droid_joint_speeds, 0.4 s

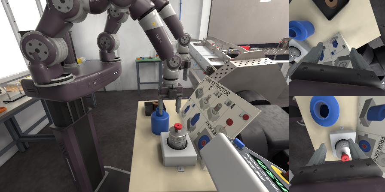R joints -27 40 29 81 0 31 94, 443 9 1030, -1 -1 -100, 92 40 -1, 67. L joints 11 28 30 87 0 36 -40, 467 268 1093, 0 -1 -100, 48 88 -1, 82. Torso joints 896. Base. Camera 523 -534 1348, -31 86 -41, 95 32 -4

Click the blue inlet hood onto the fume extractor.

[-0.29, -0.01, 0.05, 0.04, 0.01, -0.09, -0.36, 0.26, 0.00, 0.00, 0.00, 0.00, 0.00, 0.00, 0.00, 0.13, 0.000, 0.000, 0.000, 0.000]
